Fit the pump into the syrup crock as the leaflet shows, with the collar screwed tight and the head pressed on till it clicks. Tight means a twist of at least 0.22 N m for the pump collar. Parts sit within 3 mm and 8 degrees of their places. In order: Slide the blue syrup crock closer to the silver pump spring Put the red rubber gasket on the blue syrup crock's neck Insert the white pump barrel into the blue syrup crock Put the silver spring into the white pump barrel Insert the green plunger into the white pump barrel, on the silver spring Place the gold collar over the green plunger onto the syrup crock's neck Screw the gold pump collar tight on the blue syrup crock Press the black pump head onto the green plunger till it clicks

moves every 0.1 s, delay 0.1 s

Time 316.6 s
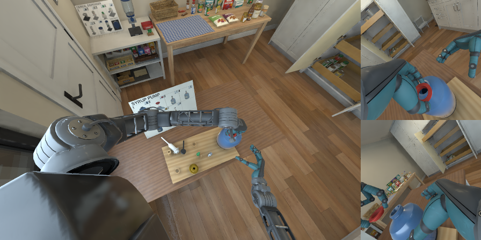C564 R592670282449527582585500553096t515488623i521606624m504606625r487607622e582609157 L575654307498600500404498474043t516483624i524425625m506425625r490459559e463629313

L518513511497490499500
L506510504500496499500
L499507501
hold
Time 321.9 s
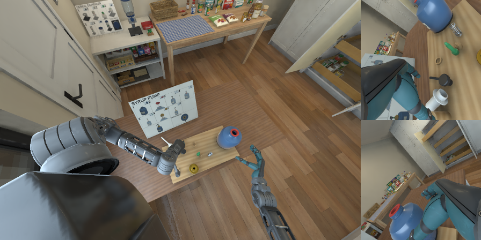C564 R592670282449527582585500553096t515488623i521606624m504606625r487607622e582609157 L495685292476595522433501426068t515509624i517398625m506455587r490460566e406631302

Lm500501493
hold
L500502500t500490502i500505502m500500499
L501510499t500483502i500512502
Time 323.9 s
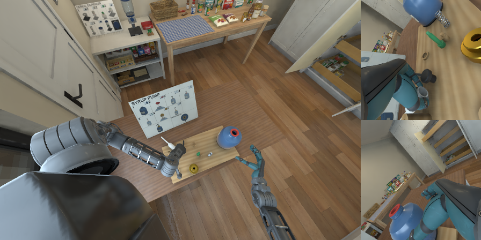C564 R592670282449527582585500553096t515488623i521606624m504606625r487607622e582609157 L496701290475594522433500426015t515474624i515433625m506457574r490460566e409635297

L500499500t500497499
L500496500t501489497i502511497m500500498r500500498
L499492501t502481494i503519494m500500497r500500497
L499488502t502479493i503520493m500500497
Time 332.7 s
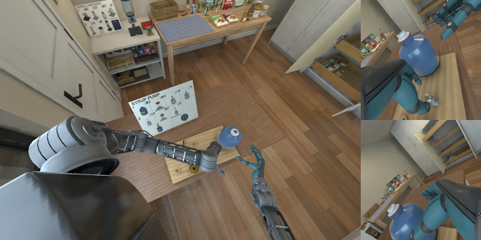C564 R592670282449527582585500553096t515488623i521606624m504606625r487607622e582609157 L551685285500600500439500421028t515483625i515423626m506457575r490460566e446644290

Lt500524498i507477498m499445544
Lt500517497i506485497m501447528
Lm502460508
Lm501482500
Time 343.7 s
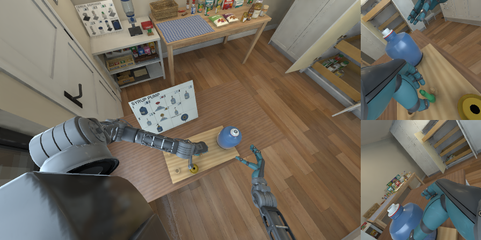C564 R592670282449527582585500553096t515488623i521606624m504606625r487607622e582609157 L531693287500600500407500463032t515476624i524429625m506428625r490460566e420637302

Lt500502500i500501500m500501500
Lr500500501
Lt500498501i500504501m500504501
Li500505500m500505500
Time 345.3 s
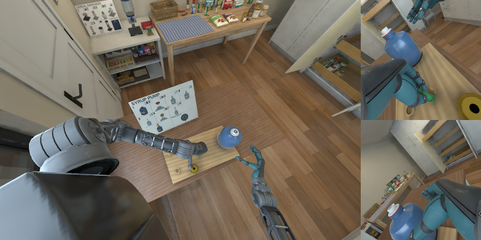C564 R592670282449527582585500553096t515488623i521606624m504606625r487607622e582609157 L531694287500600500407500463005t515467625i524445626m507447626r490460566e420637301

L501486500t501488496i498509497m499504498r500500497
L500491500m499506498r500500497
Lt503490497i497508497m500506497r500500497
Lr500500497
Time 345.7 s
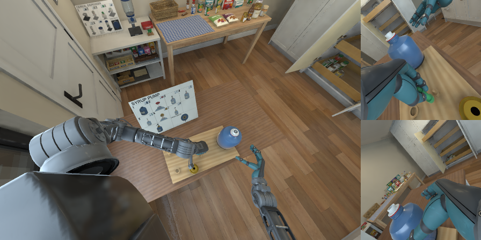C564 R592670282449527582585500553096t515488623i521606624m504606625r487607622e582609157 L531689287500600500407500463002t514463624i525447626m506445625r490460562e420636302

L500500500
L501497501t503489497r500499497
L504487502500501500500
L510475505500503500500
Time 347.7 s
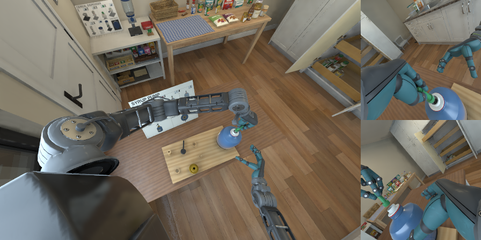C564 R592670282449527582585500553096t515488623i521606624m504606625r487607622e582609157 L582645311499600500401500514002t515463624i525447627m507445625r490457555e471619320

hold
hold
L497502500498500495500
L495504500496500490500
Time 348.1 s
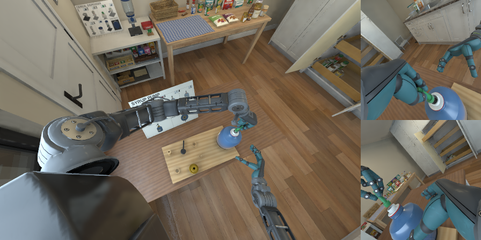C564 R592670282449527582585500553096t515488623i521606624m504606625r487607622e582609157 L582645311501600500401501514002t515463625i524446627m506446625r490457555e470619320

L495506500497500493500
L498506499
L501507499
L500509500
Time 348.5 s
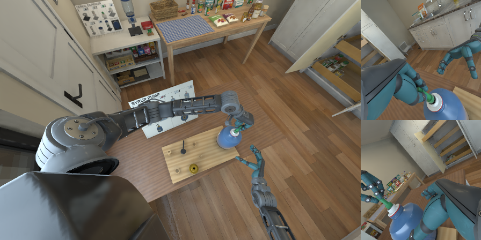C564 R592670282449527582585500553096t515488623i521606624m504606625r487607622e582609157 L581648311509600496401509514002t515463625i524446627m506446625r490457555e465623319

L499509500
L500508500
L500505500
hold
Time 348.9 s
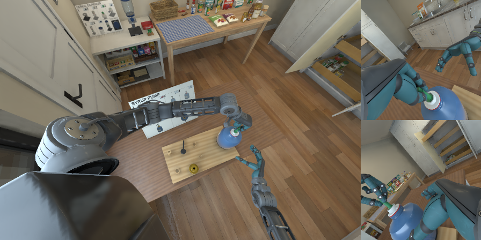C564 R592670282449527582585500553096t515488623i521606624m504606625r487607622e582609157 L580651311509600496401509514002t515463625i524446627m506446625r490457555e464624319

hold
Lt501494499i499504499m500502499
Lt500501500i500501500m500501500
Lt500502500i500497500m500498500
Lt500504500i500496500m500496500
Lt500509500i499488499m500489500r500501503
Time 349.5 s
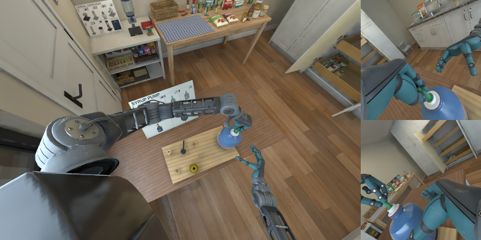C564 R592670282449527582585500553096t515488623i521606624m504606625r487607622e582609157 L580651311509600496401509514004t514465625i525446627m506445626r490457555e464624318

Lt501518499i499477497m500483499r500501505
Lt501512499i499483498r500501506
Lt500505499i500491499m500493500r500501506
Lt500499500i500500501r500501505
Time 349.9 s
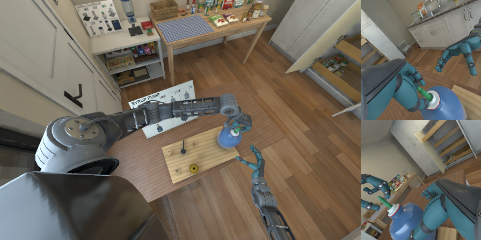C564 R592670282449527582585500553096t515488623i521606624m504606625r487607622e582609157 L580652311509600496401509514036t515479625i523428625m506429625r490458560e464624318

L500500500i500502500r500501504
L500492500
L500479500
L494472495
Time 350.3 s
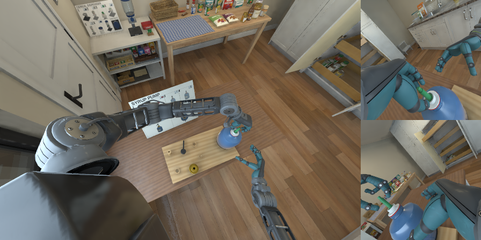C564 R592670282449527582585500553096t515488623i521606624m504606625r487607622e582609157 L580651311509600496401509514036t515479624i523428625m506428625r490460566e464624319

L481476484500500501500
L469493474t500502500i500498500m501498500
L462511468501500502500
L459525466t500504500i500496500m500496500
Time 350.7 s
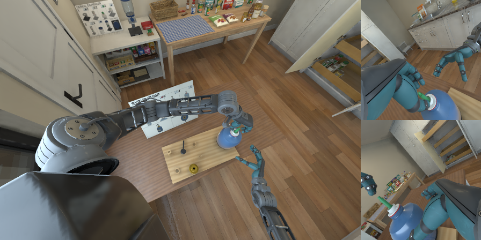C564 R592670282449527581585500553096t515488623i521606624m504606625r487607622e582609157 L573642305508600496401509513036t515479625i523428625m506427625r490460566e460624320

L459530466501500502500
L460532467t500504500i500496500m500496500
L461533468500501502500
L461534468500501502500t500504500i500496500m500496500
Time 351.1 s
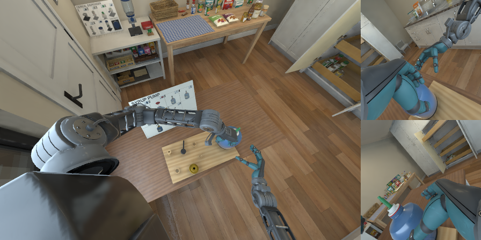C564 R592670282449528581585500553096t515488623i521606624m504606625r487607622e582609157 L556654290506600498401506513044t515483625i523424625m506423625r490460566e444630317

L462535469501500502500
L463536469501500502500t500505500i500495500m500496500
L463537470500500502500
L465537471500500502500i500498500
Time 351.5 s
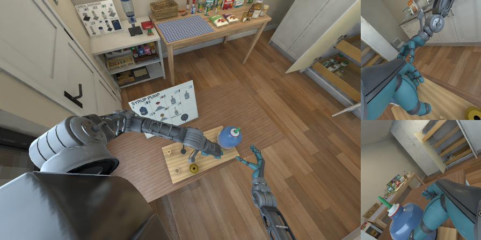C564 R592670282449528581585500553096t515488623i521606624m504606625r487607622e582609157 L541667279504600499401504514051t515486625i523420625m506419625r490460566e429633312

L468536474
L474532478501500501500
L481528485501500501500
L489519490500500501500
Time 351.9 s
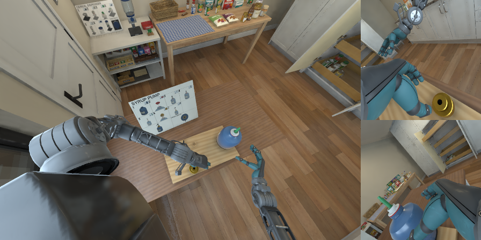C564 R592670282449528581585500553096t515488623i521606624m504606625r487607622e582609157 L526684266501600500401501514057t515489625i523417625m506417625r490460566e417634305

L495509496
hold
hold
hold
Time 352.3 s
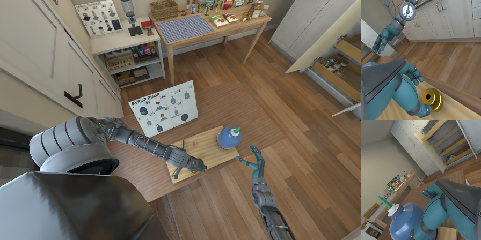C564 R592670282449527582585500553096t515488623i521606624m504606625r487607622e582609157 L523689263500600500401500514057t515489625i523417625m506417625r490460566e415635303

L501507501
L502514502
L501516501
L500515501t500499500m500501500
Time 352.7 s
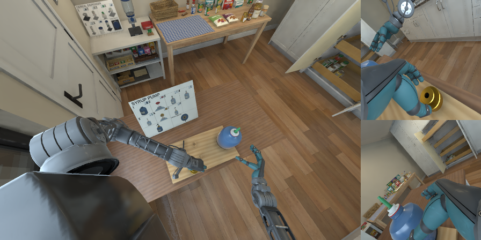C564 R592670282449527582585500553096t515488623i521606624m504606625r487607622e582609157 L523693264500600500401500514057t515489625i523417625m506417625r490460566e415635302

L500513500t501494500i500503500m500503500r500500499
L500510500t500499500i500501500m500501500r500500501
L500506500t500495500i500503500m500502500r500500499
Lt500501500i500501500m500500499r500500501
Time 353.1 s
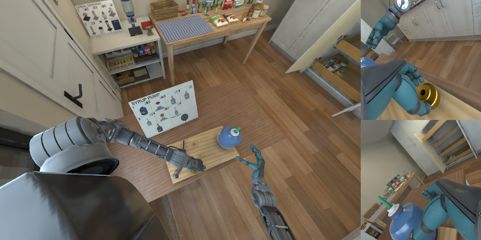C564 R592670282449527582585500553096t515488623i521606624m504606625r487607622e582609157 L523698264500600500401500514052t515486625i523419625m506419625r490460566e415636301

Lm500500499
Lt500496500i500505500m500505500
Lm500504501
Li500505500m500504501
Lt500496500i500505500m500505500
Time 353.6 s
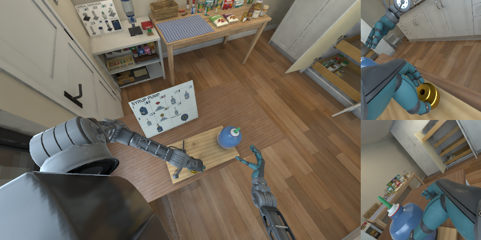C564 R592670282449527582585500553096t515488623i521606624m504606625r487607622e582609157 L523698264500600500401500514045t515483625i523424625m506423625r490460566e415636301

Lt500496500i500505500m500505500
Lt500496500i500505500m500502500
Lt500500499i500502500m500500499
Lt501488498i500505499m500506498r500500499
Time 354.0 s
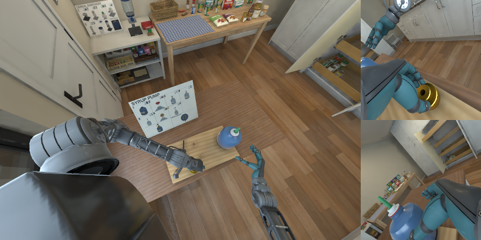C564 R592670282449527582585500553096t515488623i521606624m504606625r487607622e582609157 L523698264500600500401500514039t515481625i524428626m506425626r490460566e415636301

Lt502476494i499511497m500512496r500500497
Lt502471492i499513496m499514495
Lm499514496r500500497
L500496500i498513497r500500497
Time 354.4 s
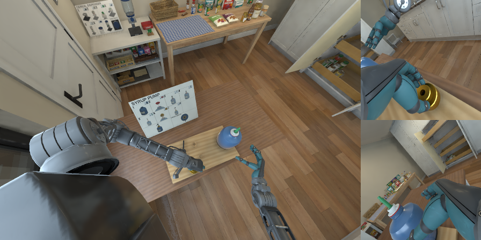C564 R592670282449527582585500553096t515488623i521606624m504606625r487607622e582609157 L523698264500600500401500514039t514481624i524429625m506425625r490460564e415636301

L500492500t504471492m500514496r500500497
L500487500t505470491i498514496m500515495r500500497
L500486500
L500490500t505468490i498515496m500516495r500499497
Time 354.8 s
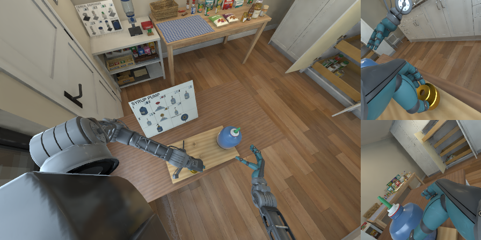C564 R592670282449527582585500553096t515488623i521606624m504606625r487607622e582609157 L523695264500600500401500514038t513480624i524428625m506425625r490460560e415635301

hold
Lr500499498
Lr500499498
L501498501
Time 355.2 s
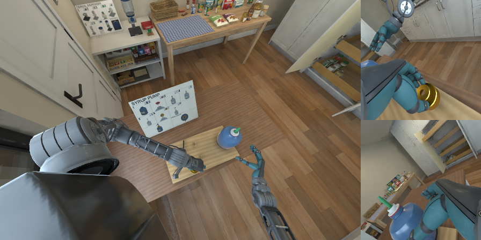C564 R592670282449527582585500553096t515488623i521606624m504606625r487607622e582609157 L523693264500600500401500514038t513480624i524428625m506425626r490459557e415635302

L505486504500496500500
L511472509500490500500
L521461516500485500500
L529456522500481500500e526511493
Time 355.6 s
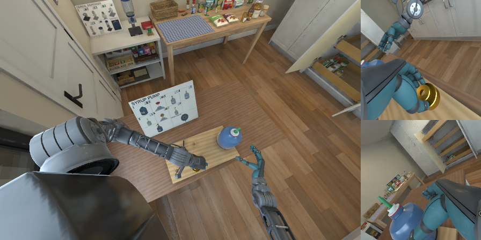C564 R592670282449527582585500553096t515488623i521606624m504606625r487607622e582609157 L526685266500600500400500504038t513480624i524428625m506425626r490458556e416636301

L535454526501479500500
L536454528501478500500
L537456529500477500500
L539457531500477500500
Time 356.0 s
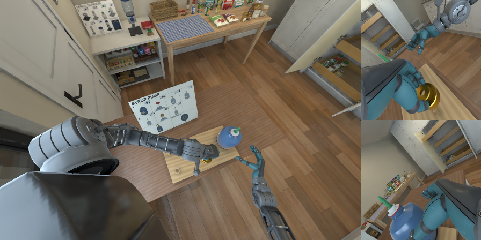C564 R592670282449527582585500553096t515488623i521606624m504606625r487607622e582609157 L541665278500600500404500473038t513480624i524428625m506425626r490458556e430641298

L540458531501477500500
L540459531501477500500
L540461531501477500500e560484510
L541463532501476500500e559469529
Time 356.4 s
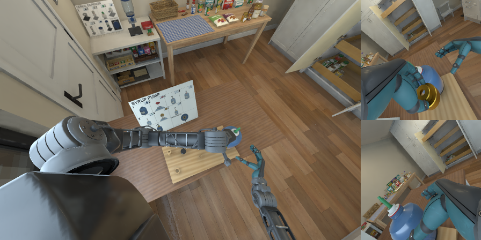C564 R592670282449527582585500553096t515488623i521606624m504606625r487607622e582609157 L557648291500600499419500442038t513480624i524428625m506425626r490458556e454642294

L542464535501475500500e557458536
L542469534500474500500e553453532
L538481531500474500500e545460518
L532494526501477499500t504471490i497519495m500514496r500499500e534473501
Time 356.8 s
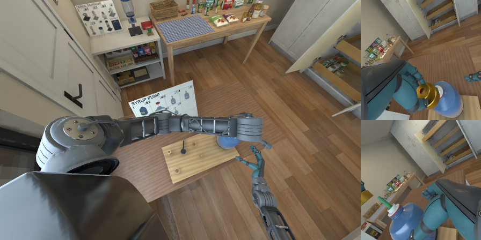C564 R592670282449527582585500553096t515488623i521606624m504606625r487607622e582609157 L575634305500600500446500416030t514475624i524429625m506430624r490458556e478626306

L518504514501486499500
L506508504
L500507500
hold
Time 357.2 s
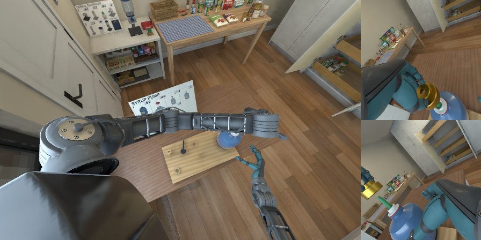C564 R592670282449527582585500553096t515488623i521606624m504606625r487607622e582609157 L581635311500600500461500408030t513475624i524430625m506431625r490457556e487619306

hold
hold
L497506499502500499500
L495514499503500497500
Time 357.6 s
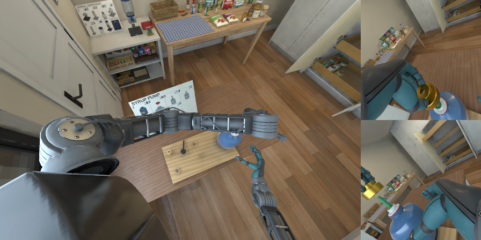C564 R592670282449527582585500553096t515488623i521606624m504606625r487607622e582609157 L582636311501600501461501408030t513475624i524430625m506431625r490457556e487619306

L496522499502500498500
L498524500
L500521500
L500517499
